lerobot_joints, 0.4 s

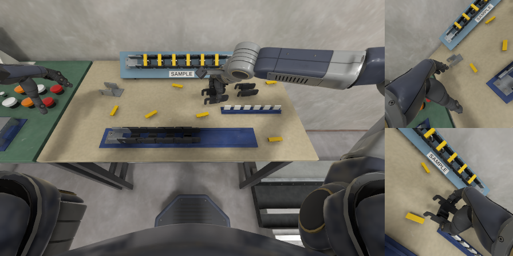R joints 35 104 -100 99 70 -58 64, 534 -92 947, -2 0 -100, 98 18 -2, 51, tips 15 13 124, 24 79 125, 7 79 125, -9 40 59, -21 39 54. L joints 85 73 -52 97 80 -91 -8, 434 439 1031, 0 0 -100, -98 18 0, 96, tips 15 12 123, 21 -106 124, 4 -106 125, -13 -107 122, -28 -104 102. Torso joints 528. Base. Head 0 58. Camera 102 1 1375, 53 0 -85, 0 -100 0
{"right_j1.pos": 35.3, "right_j2.pos": 103.8, "right_j3.pos": -100.0, "right_j4.pos": 99.4, "right_j5.pos": 69.8, "right_j6.pos": -58.3, "right_j7.pos": 63.8, "right_grip.pos": 53, "right_thumb_x.pos": 14.9, "right_thumb_y.pos": 13.4, "right_thumb_z.pos": 124.3, "right_index_x.pos": 23.5, "right_index_y.pos": 79.1, "right_index_z.pos": 125.3, "right_middle_x.pos": 6.6, "right_middle_y.pos": 79.1, "right_middle_z.pos": 125.0, "right_ring_x.pos": -9.5, "right_ring_y.pos": 39.8, "right_ring_z.pos": 59.2, "right_little_x.pos": -20.9, "right_little_y.pos": 39.4, "right_little_z.pos": 53.8, "left_j1.pos": 84.9, "left_j2.pos": 73.2, "left_j3.pos": -52.1, "left_j4.pos": 96.8, "left_j5.pos": 79.6, "left_j6.pos": -91.4, "left_j7.pos": -7.7, "left_grip.pos": 100, "left_thumb_x.pos": 15.1, "left_thumb_y.pos": 12.0, "left_thumb_z.pos": 123.1, "left_index_x.pos": 21.1, "left_index_y.pos": -105.7, "left_index_z.pos": 124.2, "left_middle_x.pos": 4.0, "left_middle_y.pos": -106.2, "left_middle_z.pos": 125.3, "left_ring_x.pos": -12.5, "left_ring_y.pos": -106.9, "left_ring_z.pos": 121.5, "left_little_x.pos": -28.1, "left_little_y.pos": -104.4, "left_little_z.pos": 102.2, "t1.pos": 528.0, "forward.pos": 0.0, "left.pos": 0.0, "turn_left.pos": 0.0, "pan.pos": 0.1, "tilt.pos": 58.0}

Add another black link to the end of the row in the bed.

{"right_j1.pos": 31.2, "right_j2.pos": 104.5, "right_j3.pos": -95.5, "right_j4.pos": 117.1, "right_j5.pos": 66.6, "right_j6.pos": -75.6, "right_j7.pos": 89.2, "right_grip.pos": 38, "right_thumb_x.pos": 16.1, "right_thumb_y.pos": 34.5, "right_thumb_z.pos": 121.1, "right_index_x.pos": 22.6, "right_index_y.pos": 68.8, "right_index_z.pos": 124.2, "right_middle_x.pos": 6.3, "right_middle_y.pos": 68.7, "right_middle_z.pos": 122.8, "right_ring_x.pos": -10.4, "right_ring_y.pos": 40.8, "right_ring_z.pos": 56.5, "right_little_x.pos": -21.0, "right_little_y.pos": 40.6, "right_little_z.pos": 51.2, "left_j1.pos": 84.8, "left_j2.pos": 73.1, "left_j3.pos": -52.2, "left_j4.pos": 96.8, "left_j5.pos": 79.5, "left_j6.pos": -91.4, "left_j7.pos": -7.7, "left_grip.pos": 100, "left_thumb_x.pos": 15.1, "left_thumb_y.pos": 12.0, "left_thumb_z.pos": 123.1, "left_index_x.pos": 21.1, "left_index_y.pos": -105.7, "left_index_z.pos": 124.2, "left_middle_x.pos": 4.0, "left_middle_y.pos": -106.2, "left_middle_z.pos": 125.3, "left_ring_x.pos": -12.5, "left_ring_y.pos": -106.9, "left_ring_z.pos": 121.5, "left_little_x.pos": -28.1, "left_little_y.pos": -104.4, "left_little_z.pos": 102.2, "t1.pos": 528.5, "forward.pos": -0.1, "left.pos": 0.1, "turn_left.pos": 0.0, "pan.pos": -0.1, "tilt.pos": 57.9}
